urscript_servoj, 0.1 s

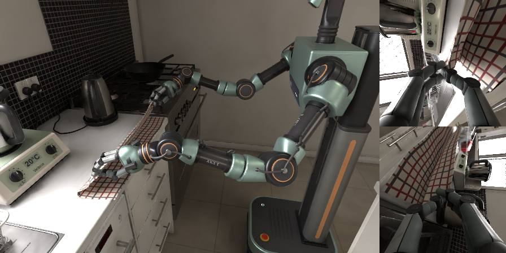R joints 49 -11 59 46 -63 -55, 756 42 990, 51 78 -37, 20 31 93, 0, tips 0 0 143, 12 -5 144, -12 6 148. L joints 30 37 77 24 -40 10, 740 550 988, 91 24 -34, -33 -9 -94, 0, tips 0 3 144, 12 -3 148, -12 0 146. Torso joints 643. Camera 345 1008 1432, 20 -85 -49, -97 -22 -2
servoj([0.8495, -0.1909, 1.0311, 0.8063, -1.1066, -0.9681]) # right
rq_move(255) # right
set_thumb([0.000, 0.000, 0.143]) # right
set_index([0.012, -0.005, 0.144]) # right
set_middle([-0.012, 0.006, 0.148]) # right
servoj([0.5294, 0.6472, 1.3453, 0.4120, -0.7014, 0.1754]) # left
rq_move(255) # left
set_thumb([0.000, 0.003, 0.144]) # left
set_index([0.012, -0.003, 0.148]) # left
set_middle([-0.012, 0.000, 0.146]) # left
set_torso([0.643])

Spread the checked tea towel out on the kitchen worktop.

servoj([0.9334, -0.2111, 0.9462, 0.6926, -1.0214, -0.8572]) # right
set_thumb([0.000, 0.025, 0.125]) # right
set_index([0.012, -0.024, 0.132]) # right
set_middle([-0.012, -0.021, 0.132]) # right
servoj([0.6550, 0.5835, 1.2395, 0.3560, -0.7294, 0.1383]) # left
set_thumb([0.000, -0.026, 0.124]) # left
set_index([0.012, 0.024, 0.131]) # left
set_middle([-0.012, 0.023, 0.131]) # left
